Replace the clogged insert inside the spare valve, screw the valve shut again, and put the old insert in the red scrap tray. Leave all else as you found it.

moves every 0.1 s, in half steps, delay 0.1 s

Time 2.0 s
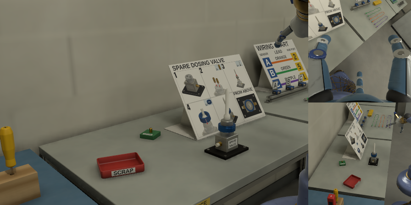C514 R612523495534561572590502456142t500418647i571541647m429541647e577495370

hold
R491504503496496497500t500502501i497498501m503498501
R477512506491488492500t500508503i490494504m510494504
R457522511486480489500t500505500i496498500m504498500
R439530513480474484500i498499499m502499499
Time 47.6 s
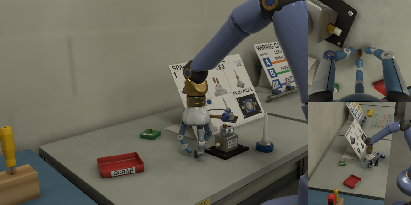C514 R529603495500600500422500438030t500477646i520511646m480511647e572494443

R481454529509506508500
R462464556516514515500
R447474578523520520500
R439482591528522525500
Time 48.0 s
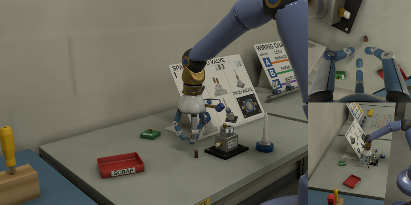C514 R523594504493599509418499443030t500477646i520512646m480511647e573493441

R434490598524524523500
R431494601519524520500
R431500601508524514500
R431502601499524508500
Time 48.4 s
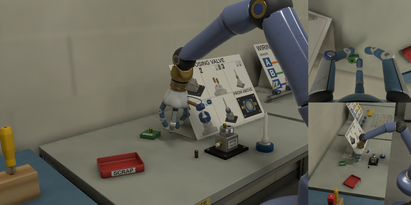C514 R509591525482595525410494457030t500477646i520512646m480511647e567498448

R434506598493522503500
R441508589494520501500
R458512564496516501500
R472518542498510502500
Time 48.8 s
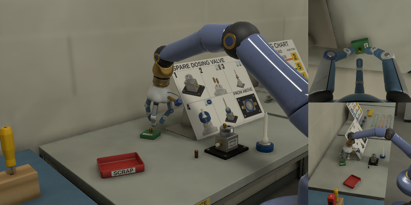C514 R496593544484596523404491472030t500477646i520512646m480511647e555516464

R486512522
hold
hold
hold
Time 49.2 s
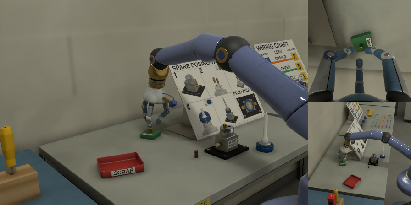C514 R493595548484596522404490475030t500477646i520512646m480511647e551526469

R495512503t500502500i498499500m502499500
R491522503t500503499i496498498m504498498
R491524503t500502500i499499500m502499500
R496518501t500502499i497498499m504498499
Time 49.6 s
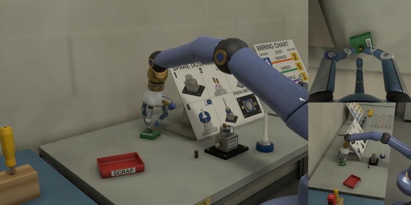C514 R492598549484596522404490475025t500479646i517510646m482510646e550527469

R498518502t500506498i493496497m507496497
R498518500t500501500i499500500m501500500
R500510500t500504499i496498498m504498498
Rt500497502i504502503m496503503
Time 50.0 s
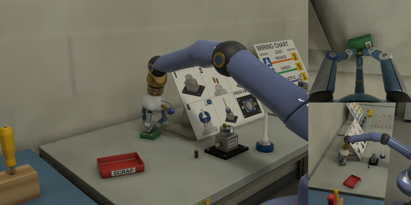C514 R492602549484596522404490475017t500483645i514508645m486508645e550529470

hold
Rt500500501i502501502m499501502
Rt500504500i497498500m503498500
R500500500t500505500i496497500m505497500
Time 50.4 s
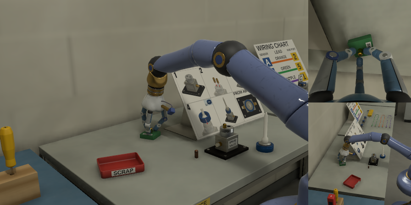C514 R492602549484596523404490475021t500482646i516510647m484510647e550529470

Rt500505500i496497500
Rt500504500i496498500m504497500
Rt500505500i495498500m505497500
Rt500499500i500500499m505497500
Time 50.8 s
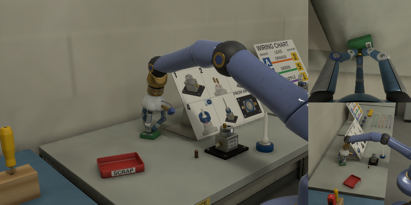C514 R492602549484596523404490475011t500487647i512507647m489506647e550529470

Rt500499500m503498500
Rt500505497i494495496m505497496
Rt500510496i488493495m508495494
Rt500510496i488493495
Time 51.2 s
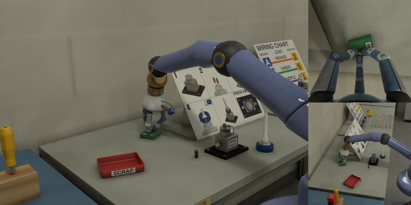C514 R492602549484596523404490475008t500487647i512507646m492505646e550529470

hold
R500490500
R500478500i491492495
R503466496
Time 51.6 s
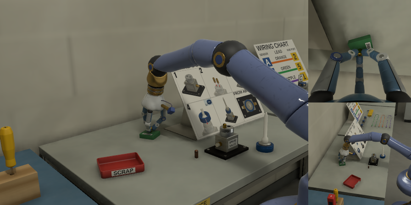C514 R492600549484596523404490475007t500488647i511507647m492505646e550528470

R506458491
R520452469504496501500
R538448444508490501500
R556446425510486502500i490491494
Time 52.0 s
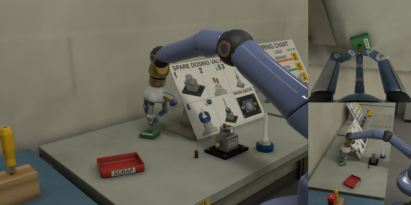C514 R495591544483595524404490473007t500488647i511507647m492505646e552521466

R568452417508484501500t500510495i489491493m509495495
R581460421504482499500t500511494i488490491m510494493
R592466431499482496500t500512494i487490491m511494493
R600474443493482495500
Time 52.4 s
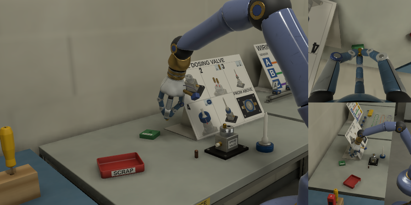C514 R510581528479594528408491461006t500488646i511507647m492504646e567499449

R606482452489480492500t500511494
R611484457488480490500i488489492
R611486459486480489500
R607486460488480490500
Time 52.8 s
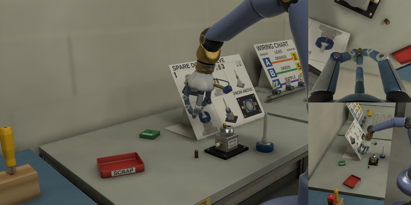C514 R530578518480596521414493450006t500488646i511507646m492504646e580490438

R602486461487482492500
R585494468489484492500
R565504477491488492500
R539516487
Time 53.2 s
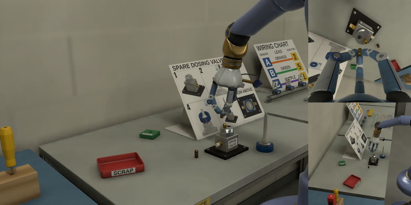C514 R553576509484598511421494439006t500488646i511506646m492504646e587487430

R518528493496498497500m510494494
R504522499
hold
hold
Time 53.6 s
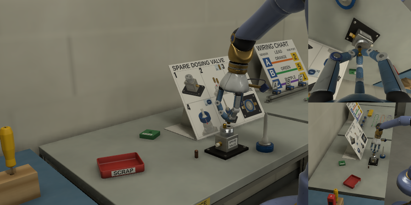C514 R557580507486599508422494437006t500488646i511506646m492504646e588487430

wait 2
R502500500
R504502503
R504506503t501512494i488489492m509494495
R502508502
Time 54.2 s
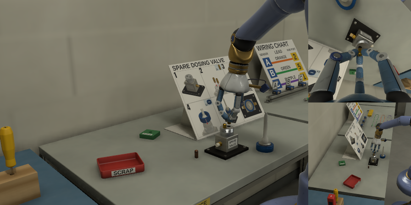C514 R558580508486599508422494437006t500488646i511506646m492504646e587487430

R500510500
R500510500
R500510500
R500510500
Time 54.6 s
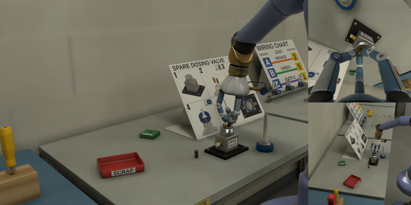C514 R558583508486599508422494437006t500488646i511506646m492504646e587487431

R500510500
R500510500
R500510500
hold
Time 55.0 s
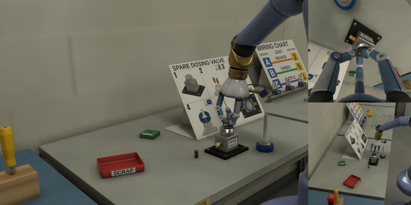C514 R557585508486599508422494437006t500488646i511506646m492504646e587488432

R500500500
hold
hold
hold
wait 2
